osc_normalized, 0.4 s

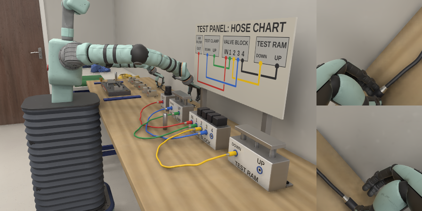R 684 -267 43, 0 0 -100, 100 5 0, 26, tips 12 20 104, 20 59 105, 5 58 105. L 671 277 17, 0 4 -100, -100 0 0, 8, tips 12 -25 105, 20 -46 106, 6 -47 105. Base. Camera 27 -1534 411, 32 91 -27, 94 -33 0

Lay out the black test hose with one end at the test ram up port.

[-0.004, 0.005, -0.181, -0.003, -0.005, 0.001, 0.36, 0.000, 0.000, 0.000, 0.000, 0.000, 0.000, 0.000, 0.000, 0.000, 0.000, 0.000, 0.000, 0.000, 0.000, 0.000, 1.00, 0.000, 0.000, 0.000, 0.000, 0.000, 0.000, 0.000, 0.000, 0.000, 0.000, 0.000, 0.000]
